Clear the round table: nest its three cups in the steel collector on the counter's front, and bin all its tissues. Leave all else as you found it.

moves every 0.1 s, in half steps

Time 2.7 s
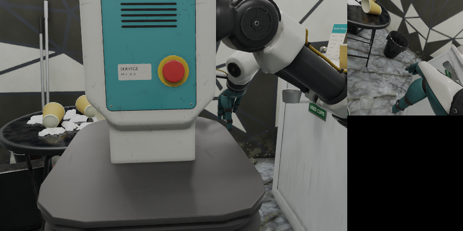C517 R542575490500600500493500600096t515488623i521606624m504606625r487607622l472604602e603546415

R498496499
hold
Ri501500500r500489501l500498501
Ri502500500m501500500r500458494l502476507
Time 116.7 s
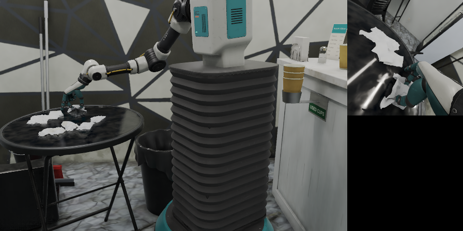C517 R374600630498600500400498492045t515512624i523599626m506546623r490540565l478539559e478544649

Rt503532493i499484502m498488494r500500497l501501497
Rt502522494i499486500m499491497r500500497l501501498
Ri500486498r500500497l500500498
Rt498510497i500488498r500500497l500500498
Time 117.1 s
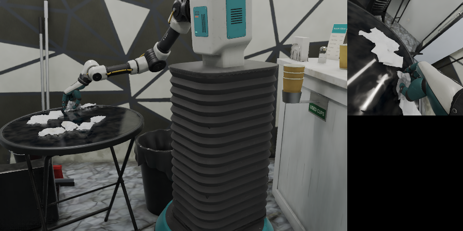C517 R373601630497600499400497492003t520542619i523584627m505536619r490540561l479540556e478544649

Rt498508497i500490498r500500497l500500498
R504496500t498510497i500489498l500501498
R504484500t498510496i500490498r500501498l500501498
R503462499t498509496i500492498l500501498
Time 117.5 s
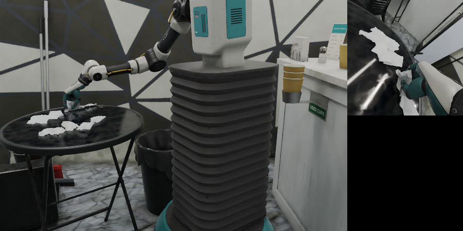C517 R374600630498600500400498492000t521549617i523571625m505536619r491540558l479541553e478543650

R503438499t498508497i500496499r499501498
R503426499r499501499l500501499
R503424499i500498500
R500434500t497506498r500502499
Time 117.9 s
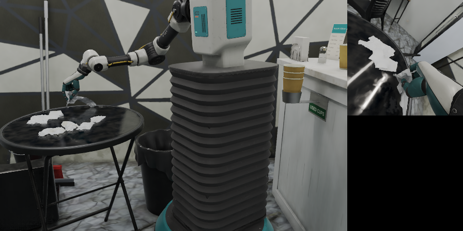C517 R374586630497600500400497492000t521553616i523567624m505536619r490542557l478542551e477535658

R502454501
R503474499i499498499
Rt497505497
R503494499
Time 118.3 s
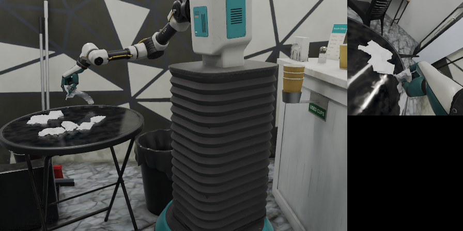C517 R374580630498600500400498492000t521554617i522567623m505536619r490543556l478542551e476530661

Ri500498500
hold
hold
hold
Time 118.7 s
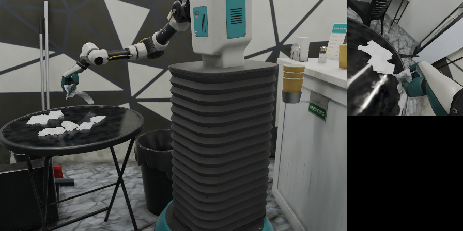C517 R374580630498600500400498492000t521554616i523567624m505536619r490543556l478542551e475529661

hold
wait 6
R508496502504502497500
R518494504509504495500
R531490509516508490500
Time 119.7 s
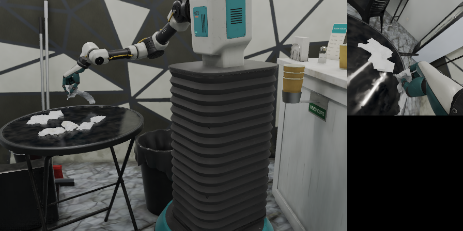C517 R376580631500600504400501494000t521554616i523567624m505536619r490543556l478542551e476529662

R544488515522514486500
R553490519526516484500
R560492522526518484500
R566492525526520484500
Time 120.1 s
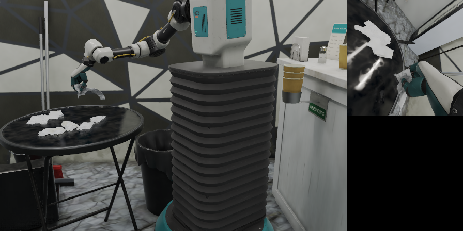C517 R388579636513597521401512508000t521554616i523567624m505536619r490543556l478542551e477527664

R568496529528520484500
R572498530528522484500
R575500534527524486500
R576502537526524488500
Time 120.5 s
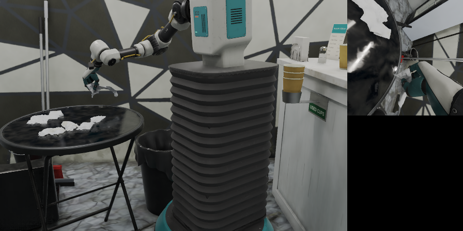C517 R403579644527589536405518527000t521554616i523567624m505536619r490543556l478542551e480526666

R578506540526524488500
R581512544525526490500
R583520545522526491500
R584530543519526493500
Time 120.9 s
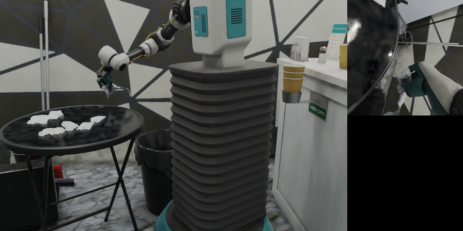C517 R421582653540581544413517547000t521554616i523567624m505536619r490543556l478542551e484522671

R587540540514526494500
R587548536507526495500
R583552531503526495500
R583556531500526496500
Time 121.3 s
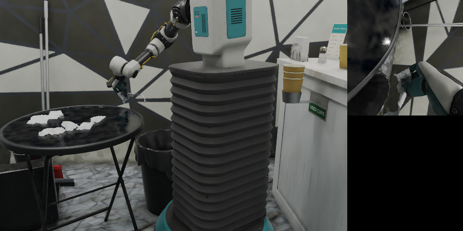C517 R440594661551577539425517564000t521554616i523567624m505536619r490543556l478542551e490519675

R580558532497526496500
R576558537496526498500
R573560542496526500500
R572560548495524497500
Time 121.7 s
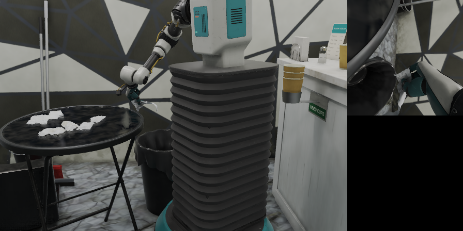C517 R456607669558577526438520576000t521554616i523567624m505536619r490543556l478542551e497517678

R571556550495522497500
R572552553495522496500
R573550551495522497500
R570552538491520500500
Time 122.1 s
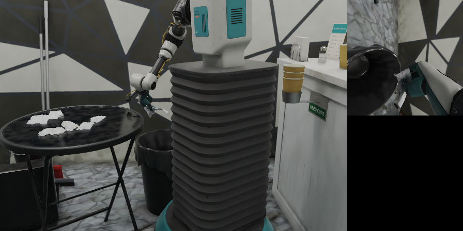C517 R470618679563577515451524583000t521554616i523567624m505536619r490543556l478542551e504517679

R568558524486518502500
R563560513482516505500
R557556506480516508500
R543540503486512506500t496492503i500504501m501511504r500499502l501499501
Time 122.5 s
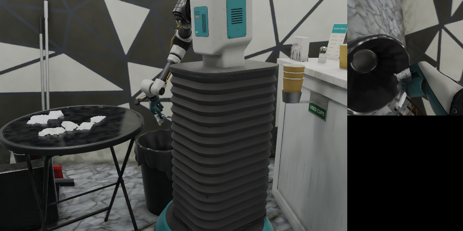C517 R485632682561579495462535586000t521554616i523567624m505536619r490543556l478542551e515521678

R530524503492508503500t494469508i501515502m502536508r500499504l500499503
R514508502t495457508i501522501m502552507r500498508l500498504
R504500500t495453504i501518500m500544502r500499505
R499496497500500500500t498473501m499521499l501499505
